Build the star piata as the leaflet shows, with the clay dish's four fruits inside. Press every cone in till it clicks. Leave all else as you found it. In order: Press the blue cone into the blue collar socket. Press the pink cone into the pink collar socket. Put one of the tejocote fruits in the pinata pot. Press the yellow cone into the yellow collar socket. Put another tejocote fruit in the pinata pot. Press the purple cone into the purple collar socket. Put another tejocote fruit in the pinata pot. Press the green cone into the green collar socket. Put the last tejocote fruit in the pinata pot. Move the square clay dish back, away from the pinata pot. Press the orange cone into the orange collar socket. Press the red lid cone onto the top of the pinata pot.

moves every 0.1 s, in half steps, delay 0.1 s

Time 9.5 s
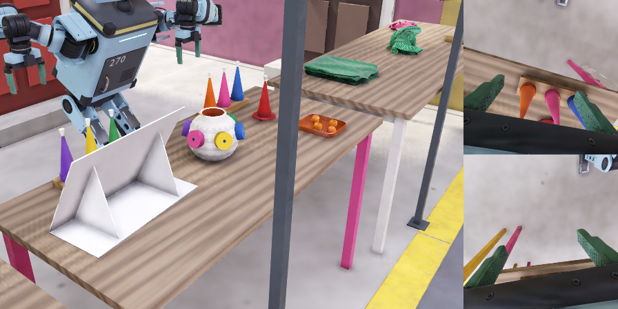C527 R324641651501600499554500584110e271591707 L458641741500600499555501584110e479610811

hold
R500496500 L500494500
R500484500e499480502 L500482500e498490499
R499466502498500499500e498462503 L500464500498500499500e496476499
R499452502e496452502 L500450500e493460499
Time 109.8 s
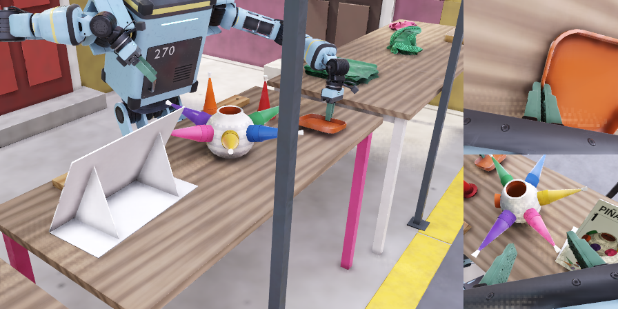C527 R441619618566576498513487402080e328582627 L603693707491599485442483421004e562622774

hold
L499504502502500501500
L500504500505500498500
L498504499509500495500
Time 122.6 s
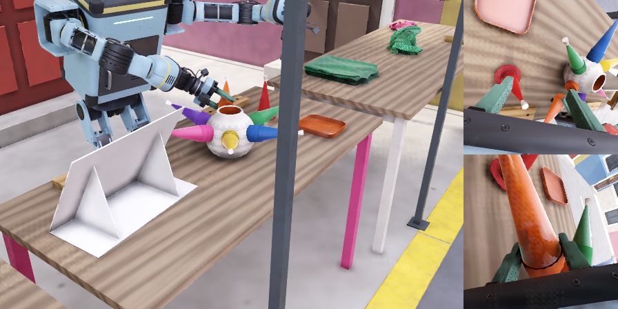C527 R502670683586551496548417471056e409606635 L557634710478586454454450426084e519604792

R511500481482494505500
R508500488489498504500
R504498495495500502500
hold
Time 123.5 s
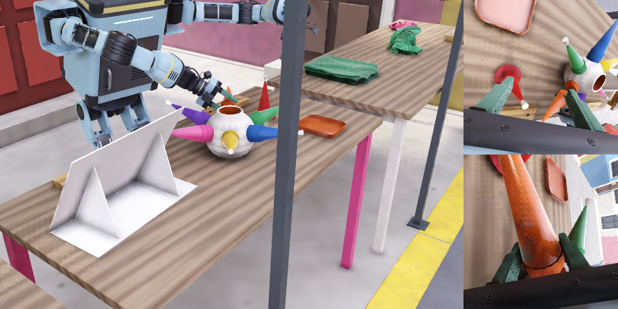C527 R504670680585553493551416480056e411602637 L556634710478587455454450426076e519604792

R504508477 L472520514521500488500
R501508478 L463524518525500487500
R500506480 L459526519531500485500
R501504483 L456528520533500484500
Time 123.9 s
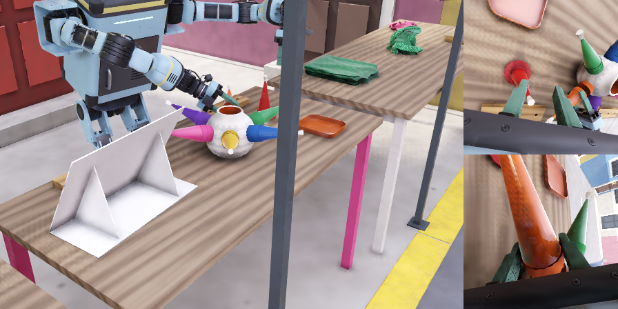C527 R505672675585553493551416480056e409603635 L549639714487595471451468419040e519604795

R501504483 L456526520531500485500
R500504480 L460526519528500486500
R499504482 L467524516525500489500
R500504485500502500500 L474518510519500493500
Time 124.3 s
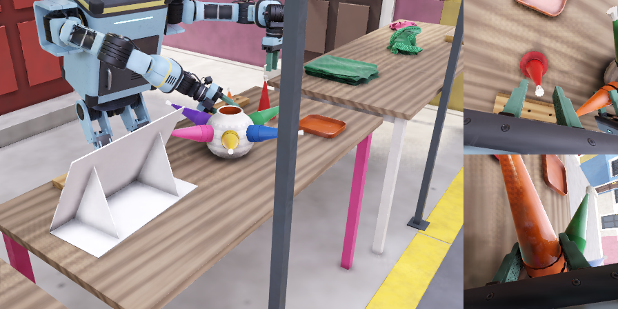C527 R505673671585553493550416480056e408603633 L540645718497600493449492414040e519604794

R500504489 L484510506511500496500
hold
L500502500
hold
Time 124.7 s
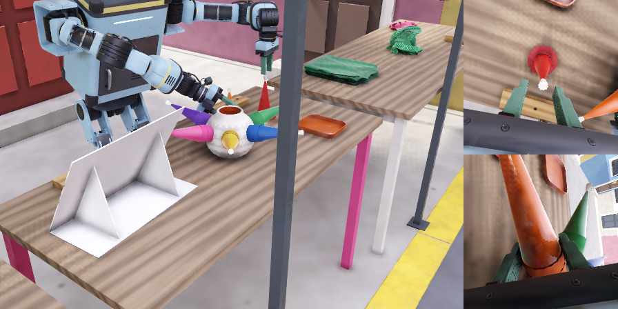C527 R505673671585553493550416480056e408603633 L537647719500600500449500414040e519604793

hold
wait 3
L502500496
R500502491
hold
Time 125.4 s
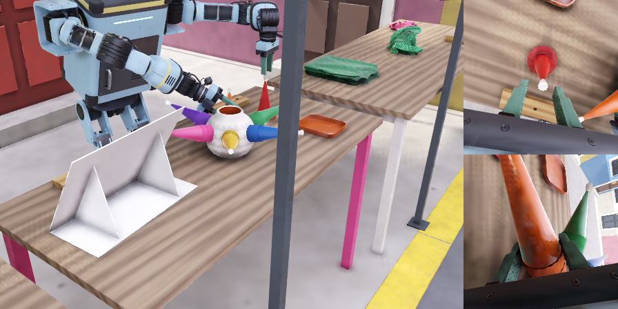C527 R505673671585553493551416480056e408603633 L537647719500600500449500414040e519604793

hold
R501502494498502499524 L497506497501500498497
L495514496
R501502498500500500500 L494530495502502501497
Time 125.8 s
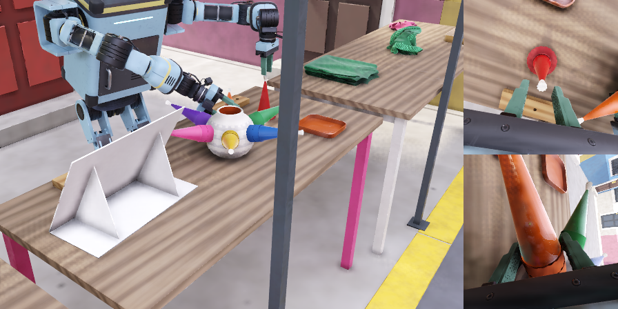C527 R505673670585552492550416480070e408603633 L537648718501600500449500414037e519605793

R499498502 L493544497
R489492504 L495560498500500500500
R478484505 L498566499
R462472507 L498564499
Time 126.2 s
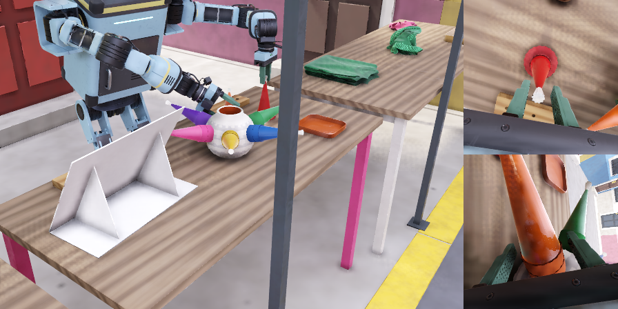C527 R503672671585553493550416480080e407602632 L536660718500600501449501414034e519609792

R451460506501500498500 L500554500
R447444500502498495500 L500538500
R451438491503496493500 L500524500500500500497
R460436477504494491500
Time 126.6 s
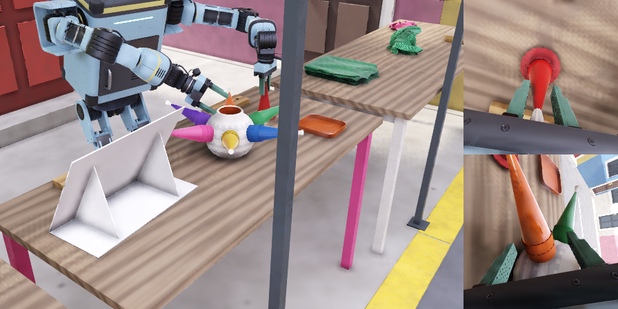C527 R492661670587550494548415479080e399595624 L536669717500600500449500414031e518612792

R468438464506492487500 L497502501500500500497
R469448451507492484500 L500496500
R466458443508490482500 L500490500500500500497
R462470439506488481500 L499478493
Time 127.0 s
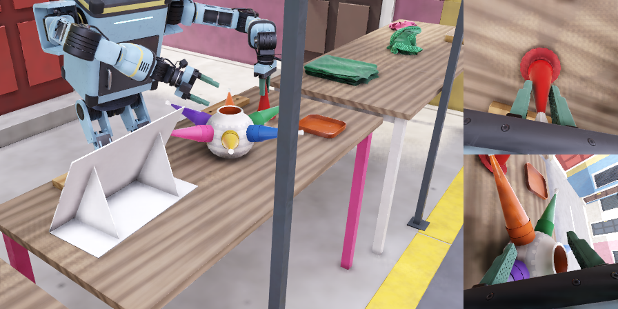C527 R486650662591542501541411478080e388591617 L536669718500600500449500414027e518612793

R455480434507490479500 L496468485500502500497e505484489
R451488434507490479500 L490458469497506501500
R448490430505490480500 L484452453497508501497
R445488427503490484500 L477446435497510501500
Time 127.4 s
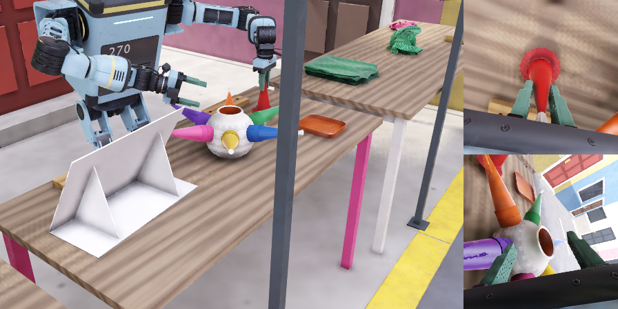C527 R474645646596526511528407477080e359602606 L534660711500600499446499416027e520609788

R442484425503492488500 L474442422497512501500
R439480422502494490500 L474442418497514503500
R435476420501494494500 L471442419495514502500
R433472419500496500500 L470444421496514500500
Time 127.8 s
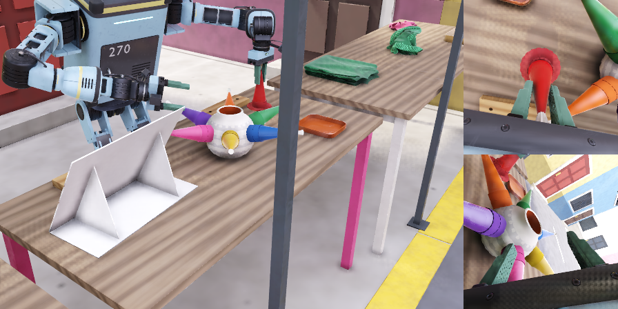C527 R461642629597519516523405477080e334611607 L528647694498600496438496422027e521606772

R433466419498498504500 L471446423498514499500
R434462422497502507500 L473450429498512499500
R433460426495504511500 L473452433496510500500
R435454429494506517500 L471452432496510500500
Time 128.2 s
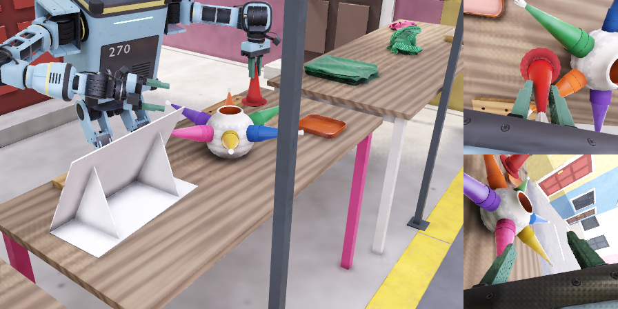C527 R446634612596525515528406479080e318605610 L522636679498600495431495428027e519602756

R436454432493510521500 L470452431498512499500e481458434
R441452436491514525500e457442518 L469456429498512499500e477448435
R444456444492516527500 L467462428498510499500
R454460455493518525500 L464472429501510498500
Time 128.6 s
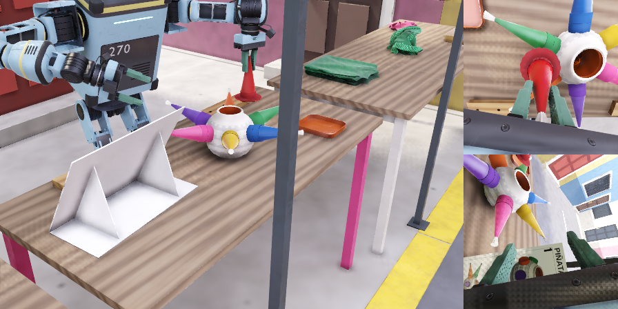C527 R435625600592540506540410481080e311595613 L516627665498600494425494434027e516595745

R465466466493516521500 L461480430501510498500
R475476478493514515500 L460488429502510496500
R486486487496510509500 L459498431503510497500
R494494495 L461502436505510498500
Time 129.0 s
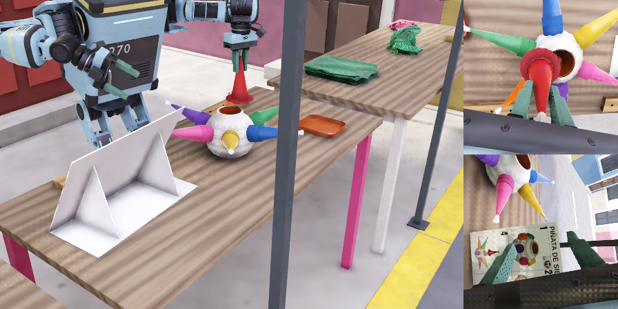C527 R427618593585552493549415480080e306590616 L508624650499600495421496439027e508590729

L466502449508508497500
L474500464505506498500
L483500479503504499500
hold
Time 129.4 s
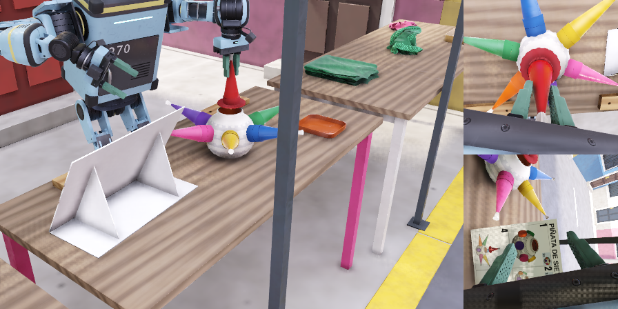C527 R427618593585552492550416480080e306589616 L501624640500600500417500444027e495587714

L499500497
hold
hold
L498506499
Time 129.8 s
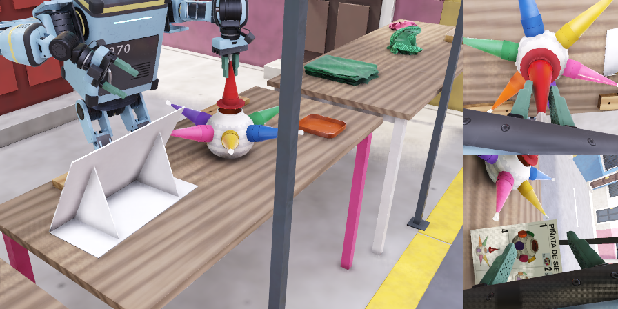C527 R427618593585552492550416480080e306589616 L501624639500600500417500444027e495587714

L498514499497500501500
L500518500
L500518500
L497518501
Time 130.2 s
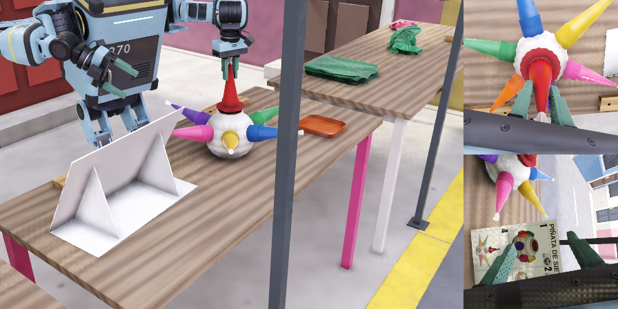C527 R427618593585552492550416480080e306589616 L501627639500600499417499444027e496589715

L497518501
L500516500
L502516501
L502514501
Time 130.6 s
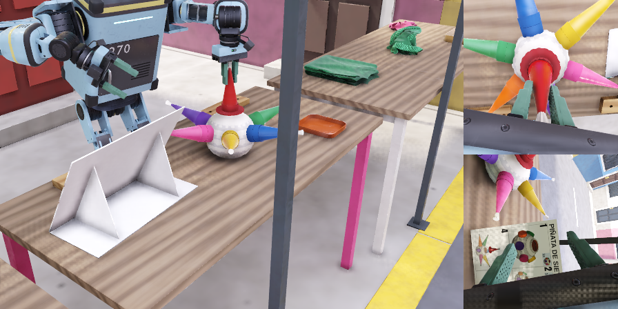C527 R427618593585552492550416480080e306589616 L500630639500600499417499444027e496591715

R501500498 L500516500
L500516500502500501500
hold
hold
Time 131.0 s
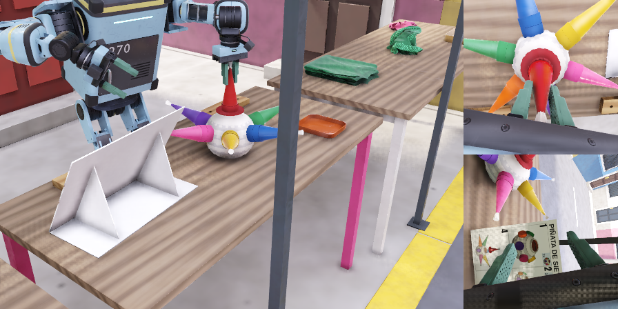C527 R427618593585552492550416480080e306589616 L501630640500600499417499444027e497591716

L499514497502500501530
L499512497
hold
L500494500
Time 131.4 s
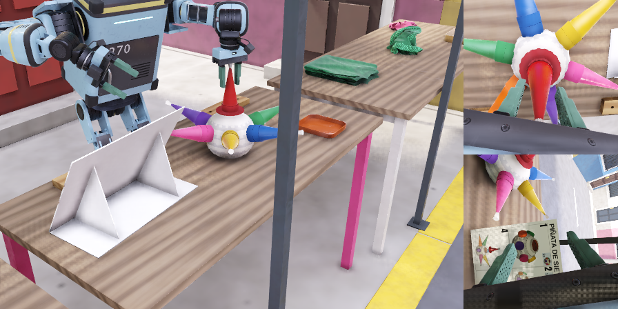C527 R427618593585552492550416480080e306589616 L501632639499600500417499444055e496592715

L499488502
L500476500
L500456500
L501436498
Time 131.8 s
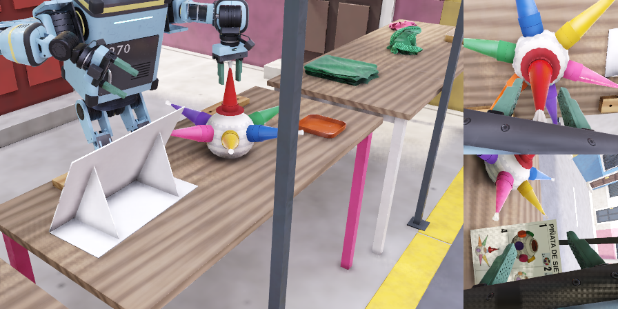C527 R427618593585552492550416480080e306589616 L501627639499600500417499444057e496589715

L503422499498500499500
L506420501496500500500
L516432509492500499500
L527452519488500497500
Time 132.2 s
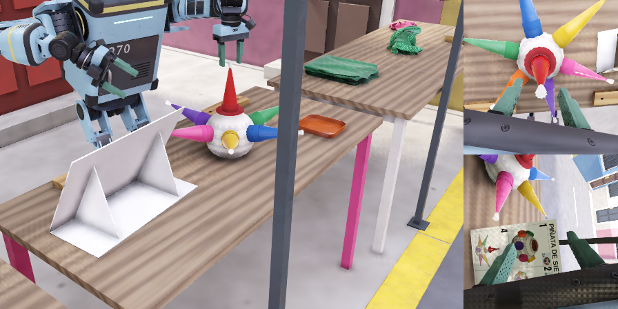C527 R427618593585552492550416480080e306589616 L502610640500600496417498444057e494580715

L536476532487500499500
L541492545489500500500
L542504558492500499500
L540508571e558504581
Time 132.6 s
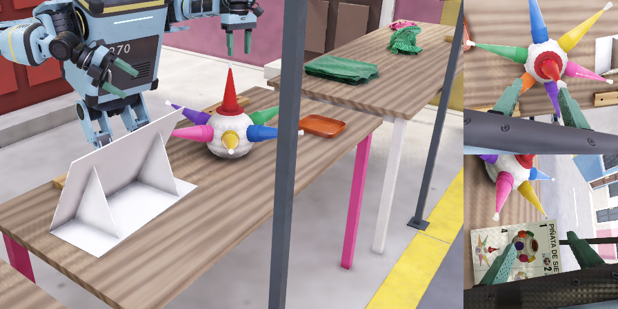C527 R427618593585552492550416480080e306589616 L510607649501599488417494445057e505581728

L539510579504500502500e547498576
L537504583508500501500e536492571
L531498578512500503500e524480559
L522492567514500504500e513468545
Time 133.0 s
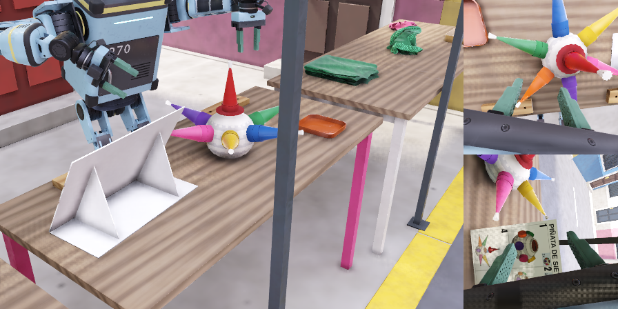C527 R427618593585552492550416480080e306590616 L517609665501600491417496444057e512581740

L514492548512500503500e505470528
L507494529510500502500e500478515
L501496513506500501500
hold
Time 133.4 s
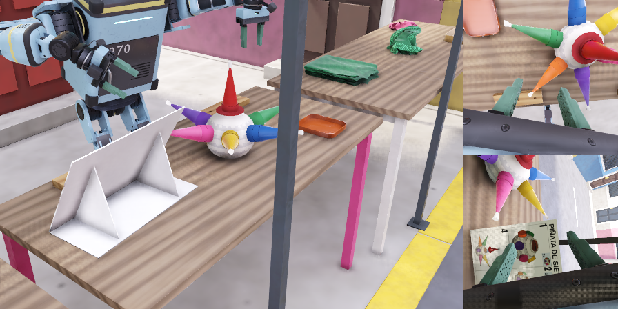C527 R427618593585552492550416480080e306589616 L519607674499600499417499444057e514574748

hold
hold
hold
hold
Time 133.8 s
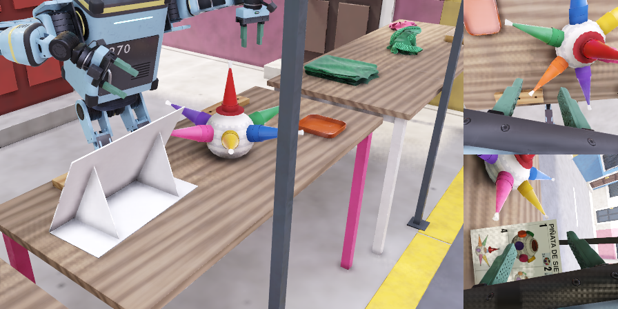C527 R427618593585552492550416480080e306589616 L520607674499600499417499444057e514574748

hold
hold
hold
hold
